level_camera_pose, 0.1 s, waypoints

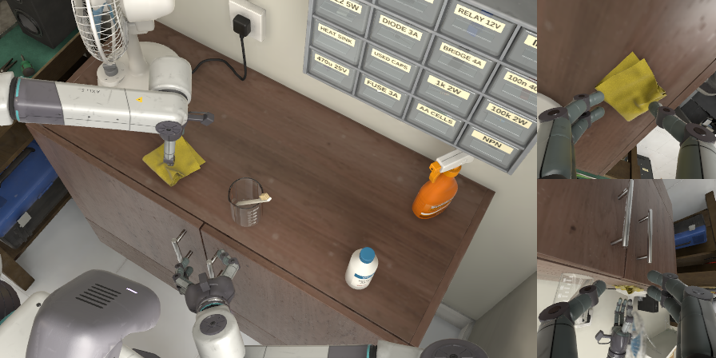R -122 1124 417, -19 57 80, -94 13 -32, 55, tips 0 -37 145, 12 36 146, -12 36 147. L -200 1085 670, -12 99 4, -6 4 -100, 59, tips 0 39 145, 12 -38 147, -12 -38 147. Camera 1950, 1 88 48, 100 -1 0
R469781354481557580406513468055t500500500i500500500m500500500 L450771418488599504494504400059t500500500i500500500m500500500

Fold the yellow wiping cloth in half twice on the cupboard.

R469781354481557580406513469056i500501500m500501500 L458774425480598492536500407060
